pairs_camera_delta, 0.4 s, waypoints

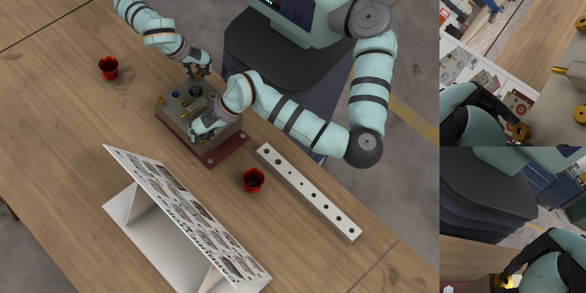R -58 -193 1526, -6 50 86, 100 -1 8, 10, tips 12 22 105, 13 52 105, 6 38 59. L -45 -18 1426, -6 51 86, 91 -33 26, 13, tips 12 -21 104, 13 -58 105, 5 -36 62. Base. Camera 2143, 6 -50 -86

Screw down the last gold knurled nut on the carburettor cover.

R: position x=+0 y=+0 z=+0 rotation rx=+0.0 ry=+0.0 rz=+0.1 grip=-2 thumb thumb_x=-13 thumb_y=+3 thumb_z=+0 index index_x=+13 index_y=-3 index_z=+0 middle middle_x=+0 middle_y=+0 middle_z=+0 | L: position x=+0 y=+0 z=+0 grip=-1 thumb thumb_x=+0 thumb_y=+0 thumb_z=+0 index index_x=+0 index_y=+0 index_z=+0 middle middle_x=+0 middle_y=+0 middle_z=+0 | base forward=+0 left=+0 turn_left=+0.0
